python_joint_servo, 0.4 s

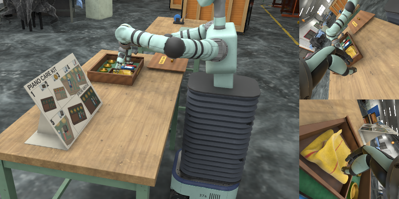R joints 76 18 -42 52 98 -75 -41, 638 23 45, 28 1 -96, -3 100 0, 18, tips 13 24 104, 18 55 105, 4 55 105. L joints 92 82 -75 94 -71 78 105, 507 254 200, 0 -1 -100, -19 98 -1, 19, tips 13 -24 105, 18 -55 106, 4 -55 106. Torso joints 224. Base. Camera 117 1691 725, 16 -88 -45, -98 -20 4
right.servo_j([1.322, 0.313, -0.739, 0.909, 1.716, -1.308, -0.722])
right.gripper.move(0.018)
right.move_thumb(0.013, 0.024, 0.104)
right.move_index(0.018, 0.055, 0.105)
right.move_middle(0.004, 0.055, 0.105)
left.servo_j([1.599, 1.437, -1.303, 1.644, -1.234, 1.360, 1.839])
left.gripper.move(0.019)
left.move_thumb(0.013, -0.024, 0.105)
left.move_index(0.018, -0.055, 0.106)
left.move_middle(0.004, -0.055, 0.106)
torso.move(0.224)
base.move(0.000, 0.000, 0.000)

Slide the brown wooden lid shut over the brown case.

right.servo_j([1.310, 0.307, -0.734, 0.890, 1.708, -1.291, -0.761])
right.move_thumb(0.012, 0.024, 0.105)
left.gripper.move(0.018)
left.move_index(0.018, -0.055, 0.105)
left.move_middle(0.003, -0.056, 0.106)
